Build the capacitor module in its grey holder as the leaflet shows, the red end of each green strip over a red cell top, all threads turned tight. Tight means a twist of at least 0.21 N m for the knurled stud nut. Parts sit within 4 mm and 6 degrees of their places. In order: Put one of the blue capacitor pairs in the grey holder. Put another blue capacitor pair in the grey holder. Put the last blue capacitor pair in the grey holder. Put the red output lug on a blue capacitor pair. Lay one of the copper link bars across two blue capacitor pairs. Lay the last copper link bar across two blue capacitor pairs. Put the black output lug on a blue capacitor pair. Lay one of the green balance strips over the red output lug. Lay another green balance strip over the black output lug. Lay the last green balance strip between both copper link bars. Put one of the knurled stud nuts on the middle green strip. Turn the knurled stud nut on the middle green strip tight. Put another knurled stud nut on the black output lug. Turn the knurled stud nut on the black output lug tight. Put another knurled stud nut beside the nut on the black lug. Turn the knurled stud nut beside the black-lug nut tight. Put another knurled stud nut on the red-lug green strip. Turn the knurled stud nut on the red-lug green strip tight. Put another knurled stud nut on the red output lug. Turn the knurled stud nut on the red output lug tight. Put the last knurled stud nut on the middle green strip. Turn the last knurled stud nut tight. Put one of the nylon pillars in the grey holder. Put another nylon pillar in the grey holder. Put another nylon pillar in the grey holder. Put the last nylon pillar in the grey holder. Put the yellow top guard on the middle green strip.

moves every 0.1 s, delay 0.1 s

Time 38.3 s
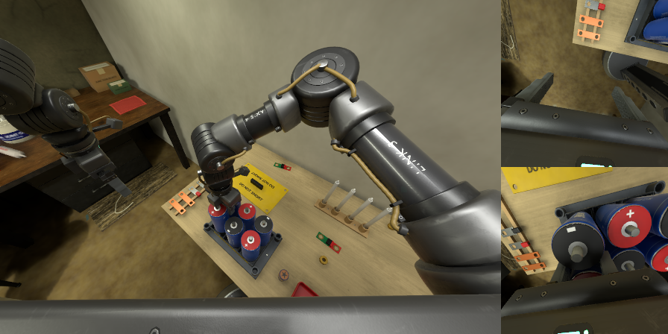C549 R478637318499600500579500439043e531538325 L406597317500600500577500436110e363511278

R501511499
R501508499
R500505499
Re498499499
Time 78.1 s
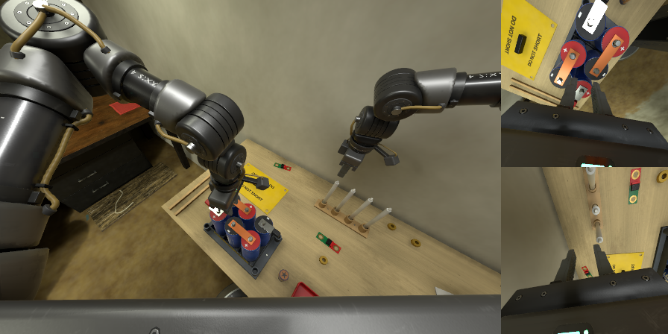C549 R581617347506599508441510420034e623523309 L480613310500600500473500404027e422519322

L435485515500483500500e428492478
L435485513500483500500e430494473
L433485511500483501500e432491466
L434485509500483501500e440487460
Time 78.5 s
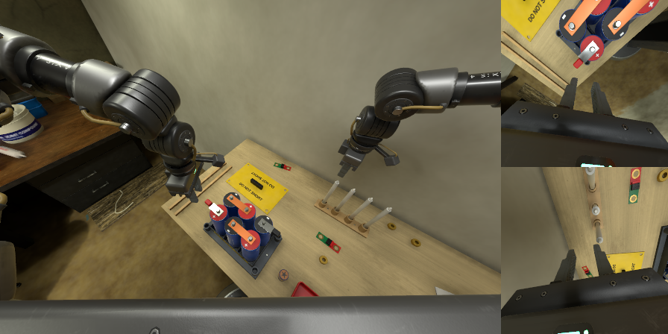C549 R581617347506599508441511420034e623523309 L453607316500600500497500400027e393516311

L434485507500483501500e443490456
L434484506500482500500e446495453
L434485504500482500500e452495451
L437487502500484500500e460498453
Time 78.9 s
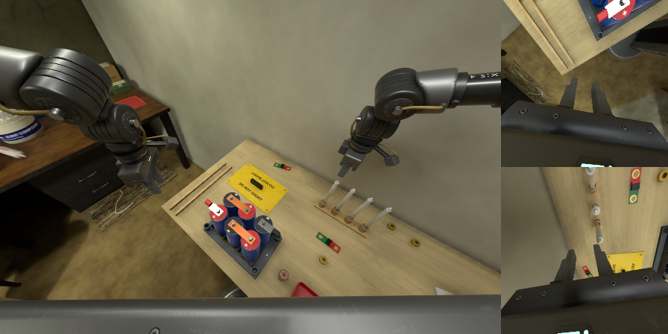C549 R581617347506599508441510420034e623523309 L426601318500600500521500402027e371513291

L447489500500487501500
L461491499500490501500
L479494500
L493498501500498501500
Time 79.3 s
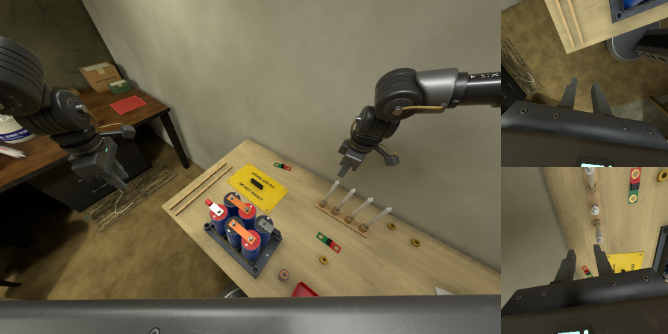C549 R582617347506599508441511420034e623523309 L407597317501600500537500407027e362514279

hold
hold
hold
B500500505
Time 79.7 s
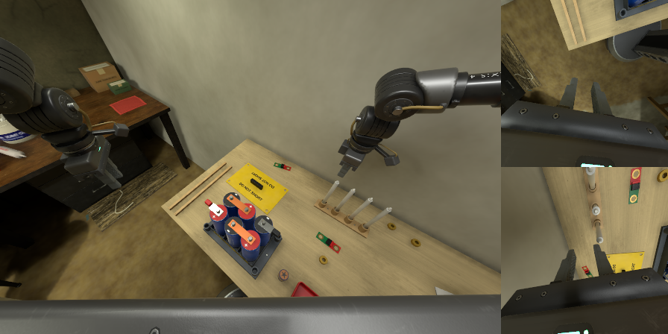C549 R581617346506599508441510420034e623523309 L406597318500600500538500407027e361514279

B500500518
R499499500 B500500536
L498500499 B500500552
R497499501 B500500561
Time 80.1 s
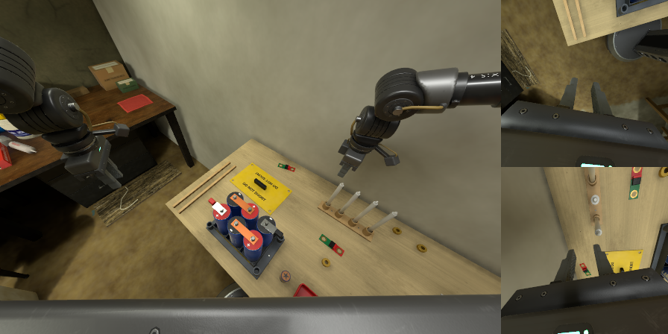C549 R581617347506599508441510420034e620523312 L406597318499600500538500407027e360514276

B500500563
L499500499 B500500556
R501500499 B500500542
L502499500 B500500522
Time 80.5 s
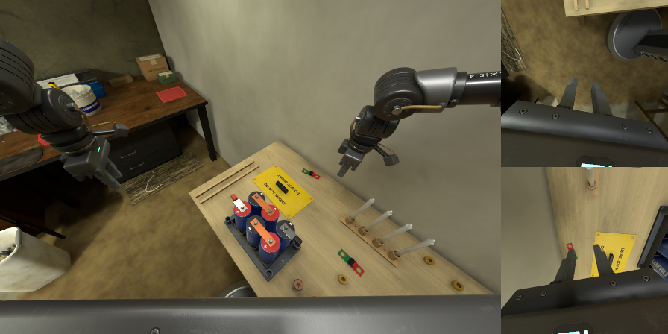C549 R581616347507599508441511420034e622523311 L406597317500600500538500407027e361514277

R503501499 L503499501
hold
L502500501
hold
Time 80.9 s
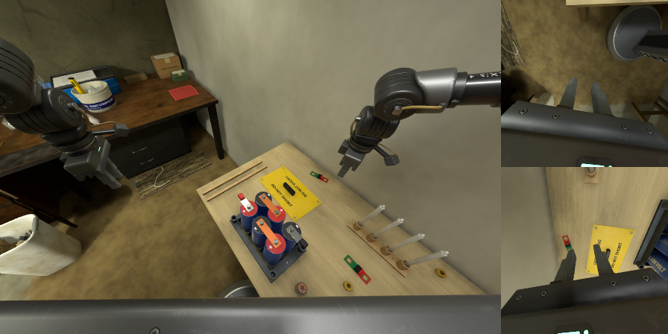C549 R581617347506599508441510420034e622523309 L406597318500600500538500407027e361514279

hold
hold
hold
hold
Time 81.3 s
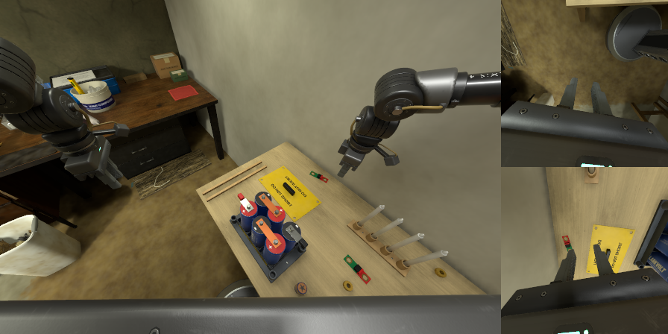C549 R581617347506599508441511420034e623523309 L406597318500600500538500407027e362514279

R502511509
R503523519
R504537530
R505545538
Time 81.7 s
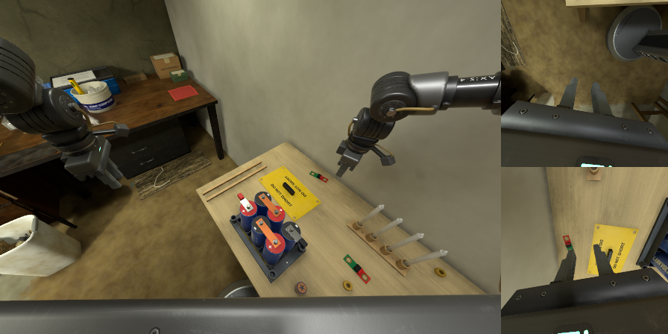C549 R582622352506599508441510420034e620529314 L406597318500600500538500407027e362514279

R506550542
R506550543
R506549542501499500500
R506546540
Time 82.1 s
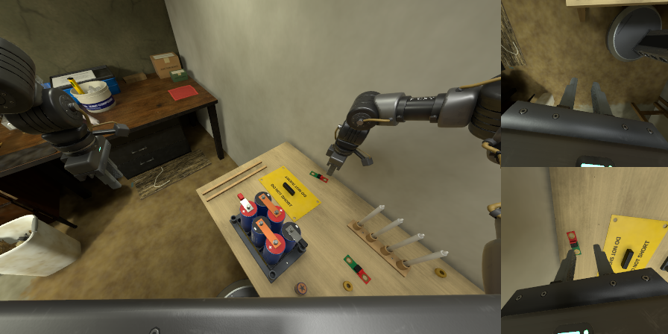C549 R584642368506600508441510420034e611544322 L406597318500600500538500407027e361514279

R505538532
R503528524
R501515513
R500506505
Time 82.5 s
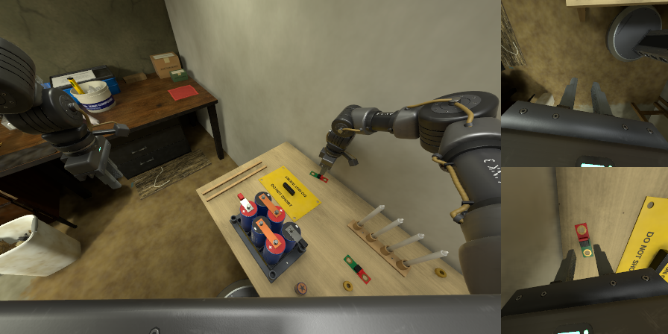C549 R585656380506599508441510420034e602554326 L406597318500600500538500407027e362514279

hold
R500500500
hold
hold
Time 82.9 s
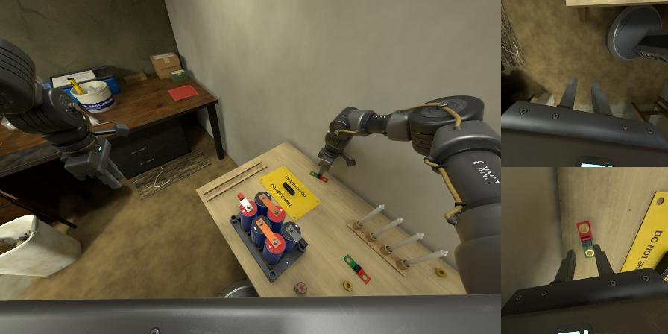C549 R585657381506599509441511420034e602555327 L406597318500600500538500407027e362514279

hold
R500509500
R500519500
R500526500
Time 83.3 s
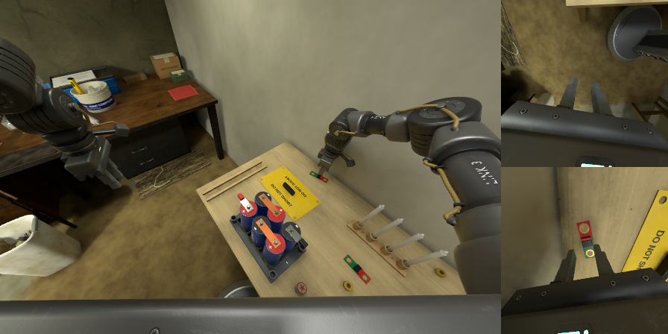C549 R585661381506599509441511420034e601557327 L406597318500600500538500407027e362514279

R500524500
R500518500
R500511500500500500500
hold
